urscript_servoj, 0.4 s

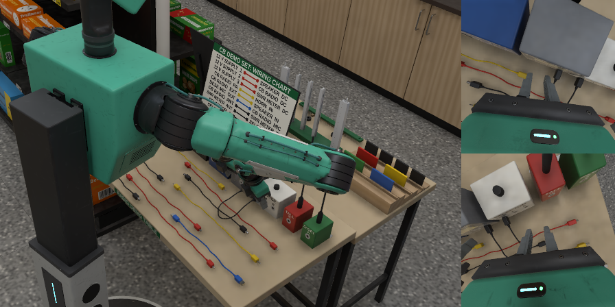R joints 63 51 -111 116 -148 68 -69, 459 -274 116, 31 -15 -94, -44 -90 0, 25. L joints 58 4 -103 80 -141 70 -90, 536 -92 85, 34 -1 -94, -3 -100 0, 25. Torso joints 860. Base. Camera -716 -950 1335, 65 46 -60, 61 -79 7
servoj([1.1075, 0.8988, -1.9386, 2.0190, -2.5830, 1.1944, -1.1961]) # right
rq_move(197) # right
servoj([1.0199, 0.0671, -1.7925, 1.3894, -2.4678, 1.2237, -1.5783]) # left
rq_move(197) # left
set_torso([0.860])
set_base([0.000, 0.000, 0.0000])

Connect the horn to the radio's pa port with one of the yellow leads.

servoj([1.0368, 0.8673, -1.8778, 2.0135, -2.5608, 1.3296, -0.9310]) # right
rq_move(190) # right
servoj([1.0104, 0.1897, -1.7611, 1.4831, -2.4868, 1.3040, -1.3871]) # left
rq_move(186) # left
set_base([0.000, 0.000, -0.0001])
